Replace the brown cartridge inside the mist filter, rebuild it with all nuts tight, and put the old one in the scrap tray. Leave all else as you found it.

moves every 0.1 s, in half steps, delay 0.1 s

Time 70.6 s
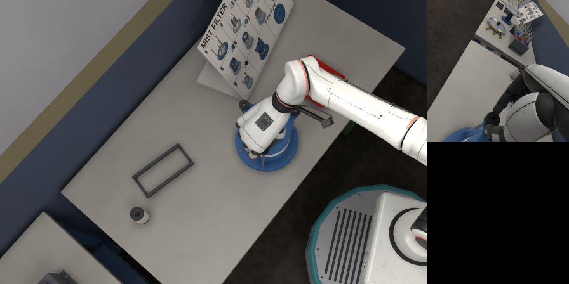C571 R505812347498600502424500434012t522543677i522587678m509564590r485560580l469559572e602728304

R500500500501470498500
R500498500501470498500
R502500501499470498500
R502500501499470498500t498510497m500500499r500501499
R502498501501470498500
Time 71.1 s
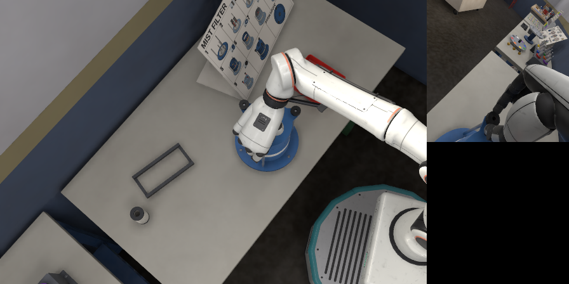C571 R505812347498600502446501416012t523543677i522587678m510564590r486560580l469559572e595731309

R502498501501470498500
R500500500501472498500
R500500500499484498500
hold
R502498501
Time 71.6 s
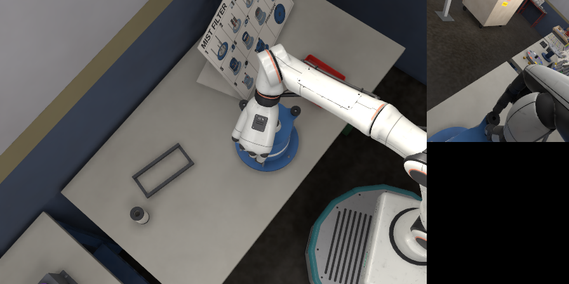C571 R505812347499600501463501407012t522543676i522588678m510564589r486561579l469559572e591734313

hold
R502498499500500500500t499506498i501492498
Rt500502500i500498500
Rt500499500i500501500
Rt500499500i500502500
Rt500498500i500502500
Rt500498500i500502500
Rt500498500
Rt500499500i500503500m500500503r500499502l500499502
Rm500498510r500497509l501497507
Rm499500508r500499507l501498506
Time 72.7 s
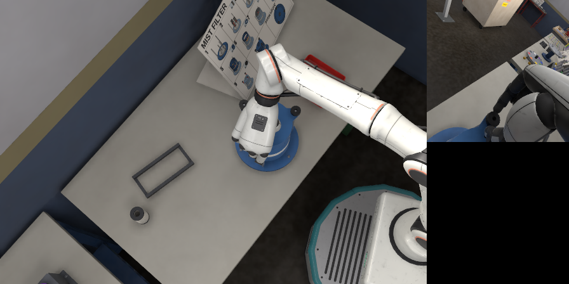C571 R506812347499600501463501407018t522539676i522592678m510563591r486560580l469558573e591734313

Rm499500504r500499504l501498508
Rm500498506r500500503
Rm500498506l501499505
Rr500500503
Rm500501503r500500503l501500502
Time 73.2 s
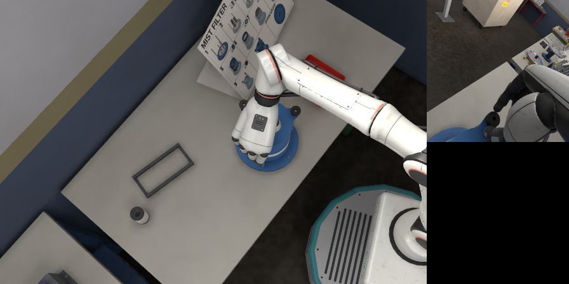C571 R506812347499600501463501407017t522539676i522594678m509560602r486558589l470555583e591734313

Rm500501503r500500503
Rl500500501
Rr500499502
hold
hold
R502498501500504500500
